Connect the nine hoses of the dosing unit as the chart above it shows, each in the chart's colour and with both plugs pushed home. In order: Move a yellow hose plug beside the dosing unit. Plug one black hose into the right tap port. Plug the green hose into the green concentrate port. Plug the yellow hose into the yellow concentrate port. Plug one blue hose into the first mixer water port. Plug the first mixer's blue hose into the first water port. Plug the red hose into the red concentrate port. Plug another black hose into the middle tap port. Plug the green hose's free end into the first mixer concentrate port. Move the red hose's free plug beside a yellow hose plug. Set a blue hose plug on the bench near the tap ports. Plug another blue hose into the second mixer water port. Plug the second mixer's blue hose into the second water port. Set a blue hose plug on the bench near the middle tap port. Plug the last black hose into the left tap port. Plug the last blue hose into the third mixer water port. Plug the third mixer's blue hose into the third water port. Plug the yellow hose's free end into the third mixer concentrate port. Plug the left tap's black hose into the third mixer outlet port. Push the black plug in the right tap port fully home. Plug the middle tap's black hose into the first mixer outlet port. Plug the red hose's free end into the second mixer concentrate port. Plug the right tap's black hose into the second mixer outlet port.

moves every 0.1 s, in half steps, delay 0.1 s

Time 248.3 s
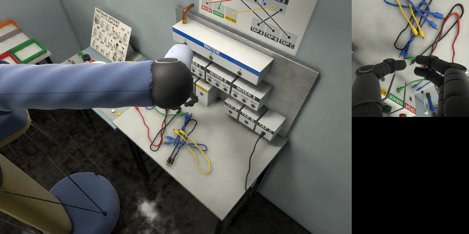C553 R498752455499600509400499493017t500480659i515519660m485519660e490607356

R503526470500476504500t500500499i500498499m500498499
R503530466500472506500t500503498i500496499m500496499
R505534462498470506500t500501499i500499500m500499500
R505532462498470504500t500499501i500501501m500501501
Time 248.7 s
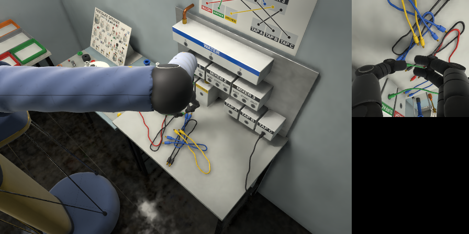C553 R499758448493599508403496475013t500481657i515517659m485517659e490609354

R503532464498470504500e498530490
R501534462498470504500t500499501e498542486
R503536462498470504500
R505536464498472504500
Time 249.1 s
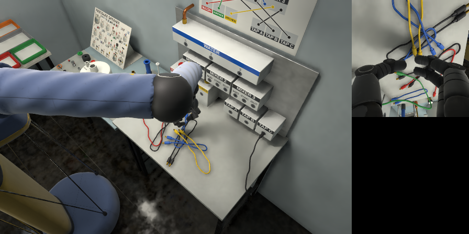C553 R500766440488599505412492454016t500480658i515518660m485518660e490614351

R505528470498474504500
R501524474496478502500e498526504
R500516482498484502500
R500510486498490502500e498526498
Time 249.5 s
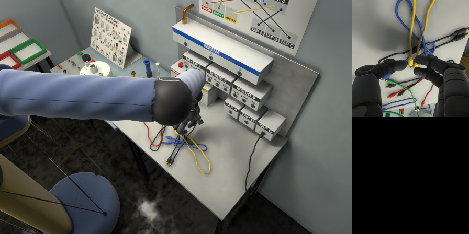C553 R501773434485599500422488439016t500480658i515518660m485518660e490618352

R500502494
hold
R498496500
hold
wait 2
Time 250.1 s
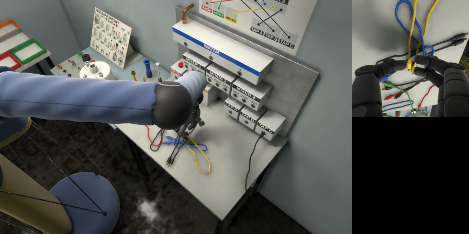C553 R502774432484599499424488437016t500480658i515518660m485518660e489620351

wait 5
R498500498500498498500
R498506496500498496500
R500512494500500494500
R502516492500500492500
R502516490500500492500
